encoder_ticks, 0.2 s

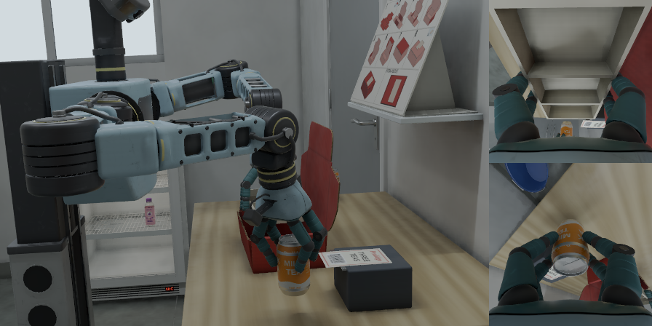R joints 86 95 -85 130 94 -77 -106, 375 -324 111, 15 18 -97, -77 64 0, 32, tips 19 -24 131, 19 24 130, -19 27 131, -19 -27 131. L joints 103 31 -101 117 -81 68 87, 375 8 115, 0 -22 -98, 100 5 -1, 103, tips 19 59 131, 19 -61 131, -19 -58 132, -19 58 132. Torso joints 657. Base. Camera 263 -1207 433, 5 98 -18, 100 -6 -5
3022,3131,1075,3526,3115,1171,843,32,19,-24,131,19,24,130,-19,27,131,-19,-27,131,3218,2402,894,3381,1122,2825,3040,103,19,59,131,19,-61,131,-19,-58,132,-19,58,132,657,0,0,2048

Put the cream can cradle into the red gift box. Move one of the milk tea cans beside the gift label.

3011,3128,1065,3523,3102,1189,843,17,18,-17,129,20,13,127,-18,10,126,-18,-10,127,3204,2401,881,3373,1106,2813,3032,88,19,47,134,19,-42,135,-19,-42,135,-19,41,135,657,0,0,2048
